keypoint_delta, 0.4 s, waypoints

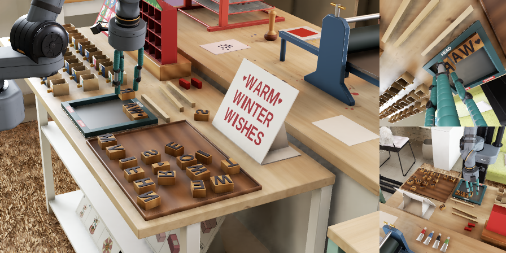R -178 693 1673, -9 98 18, 44 20 -87, 47. Base. Camera 766, 1 44 90, 100 -1 0

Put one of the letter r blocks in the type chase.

R501502500501501495497499505 B500500500
